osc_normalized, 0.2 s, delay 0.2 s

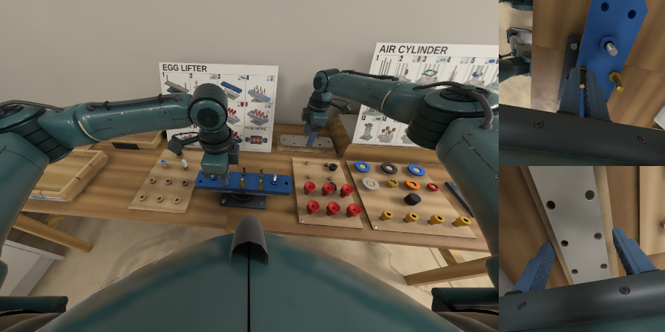R 625 -233 42, 0 0 -100, -100 10 0, 72. L 376 66 99, 1 -1 -100, 100 -9 1, 7. Base. Head 0 49. Camera 107 0 456, 66 0 -75, 0 -100 0

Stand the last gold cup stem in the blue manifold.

[0.000, 0.000, 0.000, 0.000, 0.000, 0.000, -0.31, -0.001, 0.000, -0.003, 0.000, 0.000, 0.000, 1.00, 0.000, 0.000, 0.000, 0.000, 0.000]
